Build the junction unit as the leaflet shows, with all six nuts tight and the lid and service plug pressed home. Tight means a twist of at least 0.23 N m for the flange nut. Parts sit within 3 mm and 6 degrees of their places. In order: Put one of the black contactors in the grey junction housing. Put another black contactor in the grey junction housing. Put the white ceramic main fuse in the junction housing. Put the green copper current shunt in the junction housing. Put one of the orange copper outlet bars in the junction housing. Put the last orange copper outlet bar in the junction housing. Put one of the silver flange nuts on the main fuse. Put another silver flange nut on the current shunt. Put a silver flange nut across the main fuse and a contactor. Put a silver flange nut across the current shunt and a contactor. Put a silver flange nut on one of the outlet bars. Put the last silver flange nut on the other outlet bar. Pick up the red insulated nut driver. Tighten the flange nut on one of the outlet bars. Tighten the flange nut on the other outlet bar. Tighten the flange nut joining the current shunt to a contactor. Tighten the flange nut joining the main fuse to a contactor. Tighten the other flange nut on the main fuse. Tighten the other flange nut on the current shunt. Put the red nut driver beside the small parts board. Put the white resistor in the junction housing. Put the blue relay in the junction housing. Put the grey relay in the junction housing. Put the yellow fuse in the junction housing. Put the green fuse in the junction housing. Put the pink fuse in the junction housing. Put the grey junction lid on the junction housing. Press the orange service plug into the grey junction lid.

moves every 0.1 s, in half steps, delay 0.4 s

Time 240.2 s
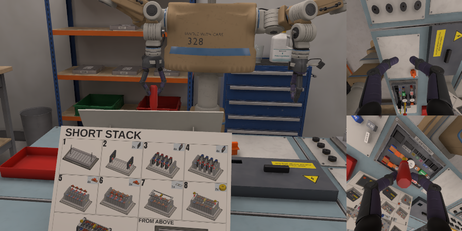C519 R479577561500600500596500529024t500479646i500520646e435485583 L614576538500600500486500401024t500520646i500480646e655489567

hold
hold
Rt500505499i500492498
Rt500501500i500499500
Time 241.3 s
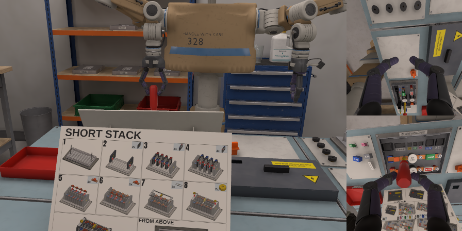C519 R479577561500600500598500478032t500475646i500523647e435485583 L613576538500600500486500401024t500520646i500480646e655489567

hold
R500498503500492500500
R500498503500478500500
R500498503500450500500
R499498502500414500500
R497498503501392498500
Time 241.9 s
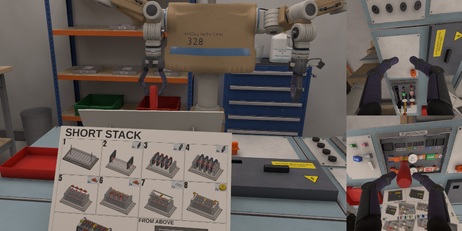C519 R479577561500600500598500479037t500473646i500527647e435485583 L613576538500600500486500401024t500520646i500480646e655489567

R499498504500386497500e503490503
R500498503498384499500
R499496502497386500500
R497498503500384500500
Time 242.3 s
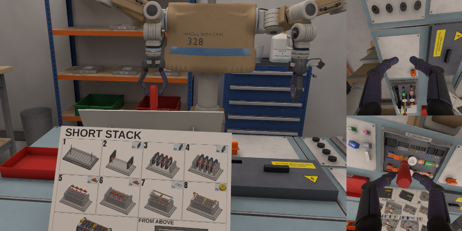C519 R479577561500600500597500526037t500473646i500527647e436485583 L613576538500600500486500401024t500520646i500480646e655489567

R497498503500384500500e507490501
R500498503500384500500
R500496503500384500500
R500496503500386500500
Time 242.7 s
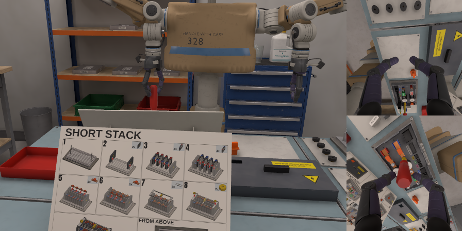C519 R479577561500600500544500590038t500473646i500527647e436483583 L614576538500600500486500401024t500520646i500480646e655489567

R499498502498384499500e506490502
R497498503498384499500
R497498503500384500500
R499498504500384500500
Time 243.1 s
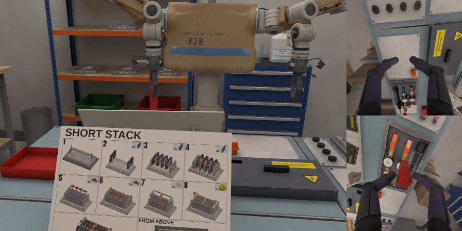C519 R479577561500600500460499592038t500473646i500527647e438481583 L614576538500600500486500401024t500520646i500480646e655489567

R500498503500384500500e509488502
R499496502500386500500
R497496503500384500500
R500498503501408498500
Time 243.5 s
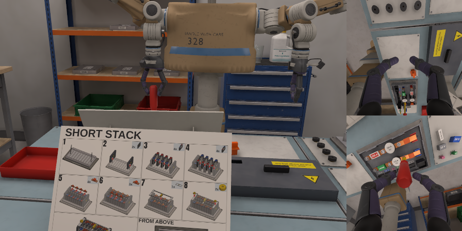C519 R479577561500600500404500530038t500473646i500527647e439479584 L613576538500600500486500401024t500520646i500480646e655489567

R499498502500454500500
R499498502
hold
hold
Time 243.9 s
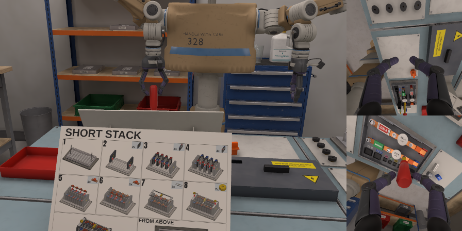C519 R479577561500600500414500449038t500473646i500527647e440476584 L614576538500600500486500401024t500520646i500480646e655489567

Rt500511500i500489500
Rt500508498i500488497
R497498503501512498500t500504500i500496500
R497498503500526497500t500506498i500492497
R499498502498542499500t500519493i500476490
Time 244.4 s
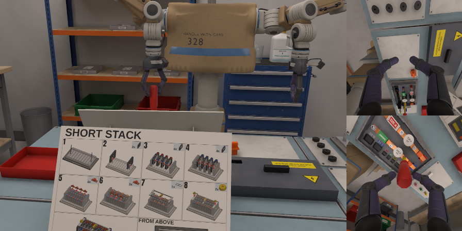C519 R479577561499600500420500440037t500473646i500527647e440476584 L614576538500600500486500401024t500520646i500480646e655489567

R500498503499550502500t500529486i500461479e505500497
R500498503500536500500t500531484i500457474
Ri500457474
R497496503500502500500
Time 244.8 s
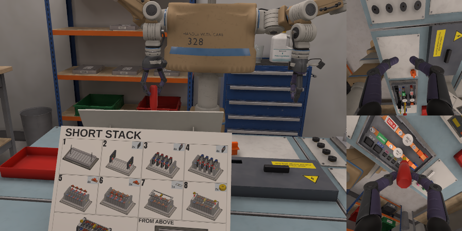C519 R479577561501600500413501451026t500479646i500521646e439477585 L613576538500600500486500401024t500520646i500480646e655489567

hold
R500496503
R500496503
hold
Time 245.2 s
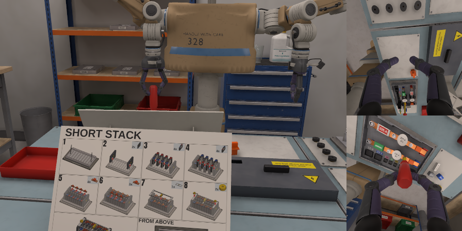C519 R479578561500600500405500470023t500481645i500520646e439477584 L613576538500600500486500401024t500520646i500480646e655489567

R500494503
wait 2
R500494503500540500500
R500494503500578500500
R500496503500590500500
R500496503500590500500e500504497
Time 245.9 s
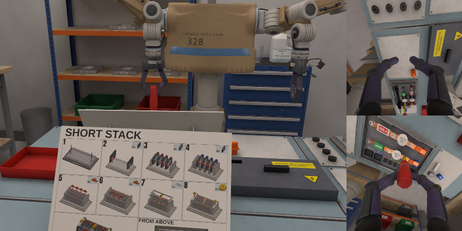C519 R479577561500600500405500470023t500481645i500520646e439477584 L613576538500600500486500401024t500520646i500480646e655489567

R500494503500588500500
R500494503500586500500
R500494503500582500500
R497496503500578500500
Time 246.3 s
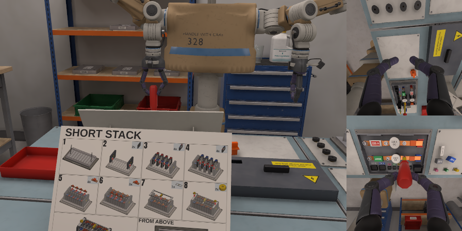C519 R479578561500600500405500530023t500481645i500520646e439479584 L613576538500600500486500401024t500520646i500480646e655489567

R500496503500572500500
R500494503500570500500e501500498
R500494503500562500500
R500496503499552502500
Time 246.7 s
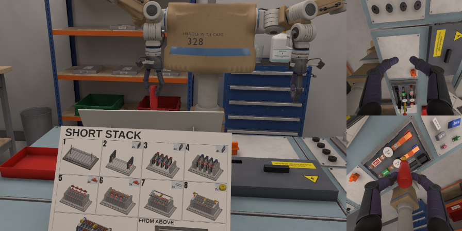C519 R479578561500600500438500579023t500481645i500520646e437480584 L613576538500600500486500401024t500520646i500480646e655489567

R500494503500534500500
R500494503500516500500
hold
hold
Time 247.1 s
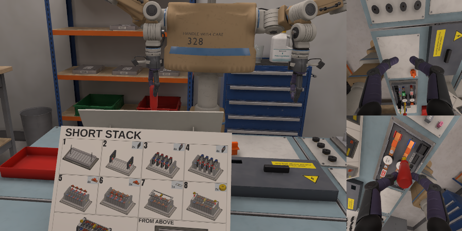C519 R479578561500600500477500597023t500481645i500520646e437481583 L613576538500600500486500401024t500520646i500480646e655489567

hold
hold
hold
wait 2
R497492503500480500500
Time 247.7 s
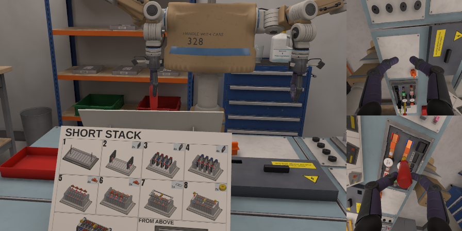C519 R479577561500600500481500598023t500480645i500520646e437481583 L613576538500600500486500401024t500520646i500480646e655489567

R497492503500458500500
R500488503500470500500
R500482503498490499500
R500478503
R499476502500502500500
R497484503
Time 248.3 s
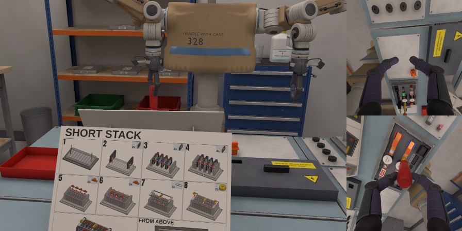C519 R479577561500600500461500592023t500481645i500520646e437480584 L613576538500600500486500401024t500520646i500480646e655489567

hold
hold
hold
hold
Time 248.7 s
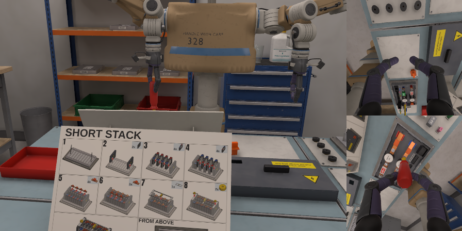C519 R479573561500600500461500592023t500481645i500520646e437478585 L613576538500600500486500401024t500520646i500480646e655489567

hold
R500500503
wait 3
R503480503500488500500
R512468502500470500500
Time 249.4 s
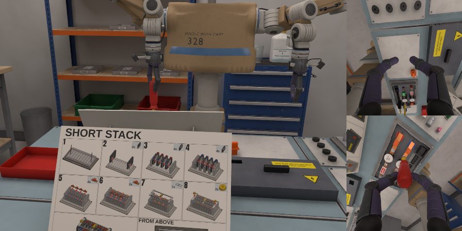C519 R479573561500600500461500592023t500481645i500520646e437478585 L613576538500600500486500401024t500520646i500480646e655489567

R524474502500442500500e527478499
R537486499500416500500e537482490
R544494497500398500500e544488485
R547496497500392500500e547490484
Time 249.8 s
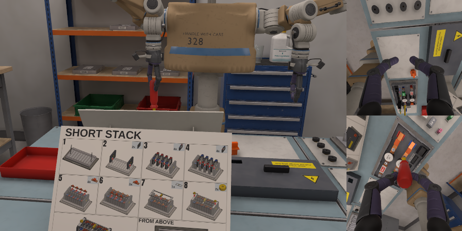C519 R480570561500600500451500587023t500481645i500520646e438476586 L613576538500600500486500401024t500520646i500480646e655489567

R545498499500390500500e546490486
R544496500501392498500e544492487
R538500501501404498500e542494491
R530504499498424499500
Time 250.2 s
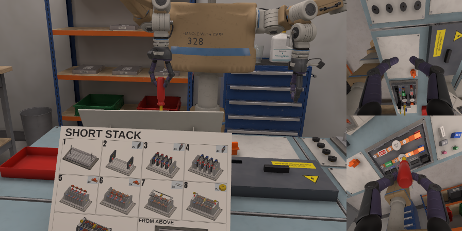C519 R489569560499600500406499534023t500481645i500520646e447473583 L614576538500600500486500401024t500520646i500480646e655489567

R517514501498454499500
R506522502501478498500
R500516503
R499504502498500499500
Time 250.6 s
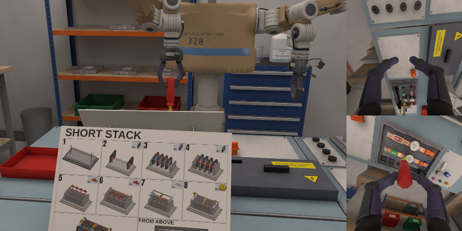C519 R498570560499600500406499466023t500481645i500520646e456471581 L614576538500600500486500401024t500520646i500480646e655489567

hold
R499496504
hold
hold
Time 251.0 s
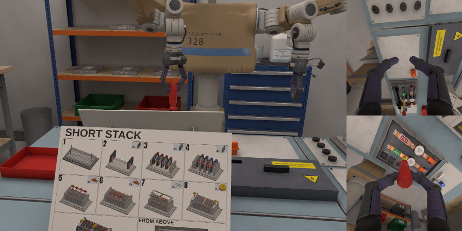C519 R499573559499600501410500456023t500481645i500520646e457473579 L613576538500600500486500401024t500520646i500480646e655489567

hold
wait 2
R496496502
R496498502
R496498502
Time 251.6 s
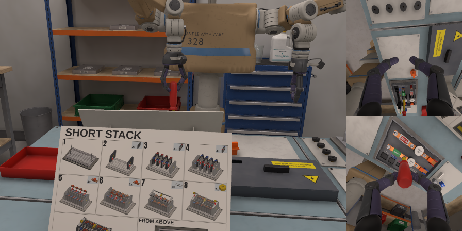C519 R499573559500600500410500457023t500481645i500520646e457473579 L614576538500600500486500401024t500520646i500480646e655489567

hold
R497500503
R497502503
R497504503
R497504503
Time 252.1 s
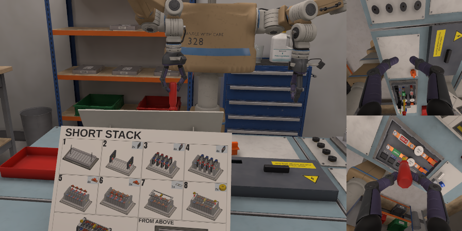C519 R499573559500600500410500457023t500481645i500520646e457473579 L614576538500600500486500401024t500520646i500480646e655489567

R497502503
hold
hold
R500500503499506502500t500527486i500460477
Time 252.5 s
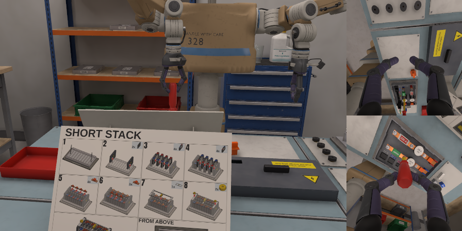C519 R499575559500600500410500457023t500481645i500520646e457474579 L614576538500600500486500401024t500520646i500480646e655489567

R502504504499518502500t500522491i500467484
R502504504500554500500t500517493i500473488
R499502504500592500500t500515495i500476491
R497500503500610500500t500513495i500479492
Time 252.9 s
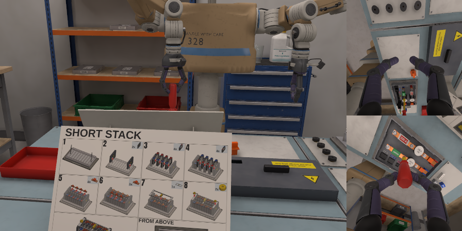C519 R499575559499600500409499458023t500481645i500520646e457475578 L614576538500600500486500401024t500520646i500480646e655489567

R497500503500614500500t500512496i500481493e495514493
R499498502500616500500t500511496i500484494
R499498502500612500500t500509497i500485495
R497498503500614500500i500486495
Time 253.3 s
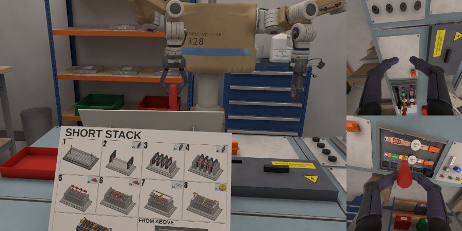C519 R499576559499600500401499515024t500480646i500520646e456478577 L614576538500600500486500401024t500520646i500480646e655489567

R497498503499614502500i500487496
R497498503500616500500e495514496
R499498502500616500500
R497498503500614500500
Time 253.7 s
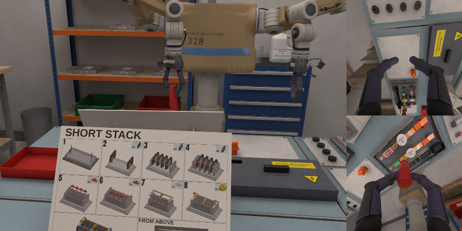C519 R499576559500600501446499584025t500480646i500521646e454481576 L614576538500600500486500401024t500520646i500480646e655489567

R497498503500612500500t500508498
R497500503500612500500e495514496
R497500503500616500500i500487496
R497498503500614500500i500488496e500500500
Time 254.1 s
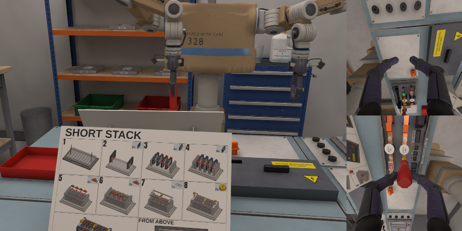C519 R499576559501600501529499596025t500480646i500521646e452484575 L614576538500600500486500401024t500520646i500480646e655489567

R499498504500614500500t500507498i500489497e502494501
R499500504500614500500i500490497
R497500503500612500500t500506498i500491497e497510497
R497498503501614498500e503492503
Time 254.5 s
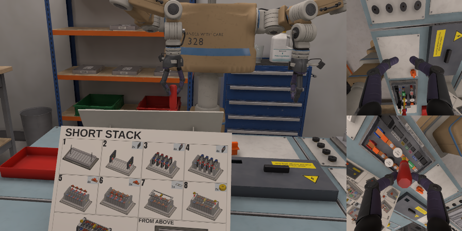C519 R499576559501600500591499542025t500479646i500521646e451486575 L614576538500600500486500401024t500520646i500480646e655489567

R498498506500614500500t500505498
R499500504500616500500t500506498
R499500504500606500500t500507498i500489497e498512496
R497498503500566500500t500510497i500486496
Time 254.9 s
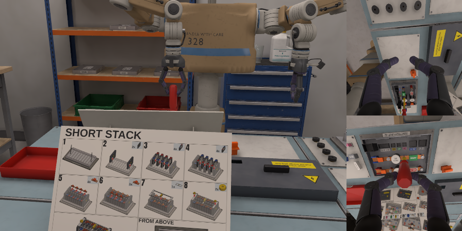C519 R499576559501600500591499460025t500479646i500521646e451485575 L614576538500600500486500401024t500520646i500480646e655489567

R497498503500524500500t500511497i500485495
hold
Rt500509497i500486495
R497500503t500506498i500490497
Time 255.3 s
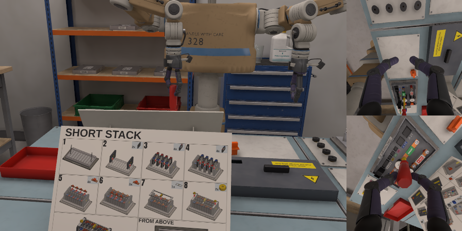C519 R499576559500600499543499410025t500479646i500521646e451486574 L614576538500600500486500401024t500520646i500480646e655489567

Rt500502499i500496499
Rt500499500i500501500
Rt500497500i500503500
Rt500495500i500505500
Rt500493500i500506500
Rt500496500i500504500
hold
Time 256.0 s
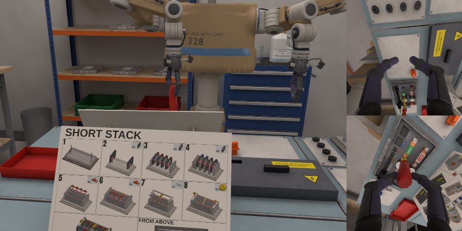C519 R499576559500600499541499409028t500478646i500523647e451487574 L614576538500600500486500401024t500520646i500480646e655489567

R499496504498496499500
R500496503500484500500
R499498502500466500500i500499500
R499498502500432500500
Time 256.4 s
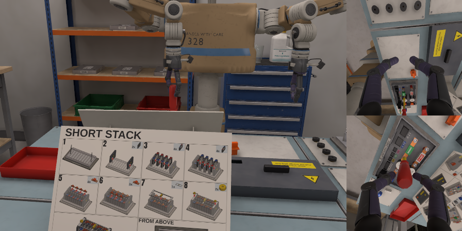C519 R499577559500600500541500409039t500472646i500527647e451487574 L614576538500600500486500401024t500520646i500480646e655489567

R497498503500404500500e506488502
R497498503500392500500
R497498503500386500500
R500498503500388500500
